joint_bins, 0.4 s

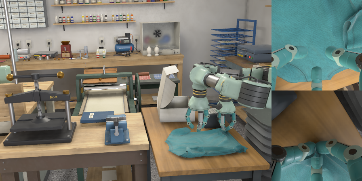R joints 94 27 -89 131 -118 107 138, 334 -73 25, -4 2 -100, -38 93 4, 2, tips 0 -10 144, 8 2 143, -8 4 143. L joints 104 19 -93 91 -110 106 125, 507 37 94, 2 -6 -100, 7 100 -5, 32, tips 0 24 146, 21 -12 147, -21 -12 147. Torso joints 267. Base. Camera 859 1265 622, -6 -96 -27, -100 7 -3

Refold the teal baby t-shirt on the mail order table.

128 128 128 128 128 128 128 26 128 128 128 128 128 128 128 128 128 122 82 124 71 126 126 124 58 128 128 128 128 128 128 128 128 128 128 128 128 128
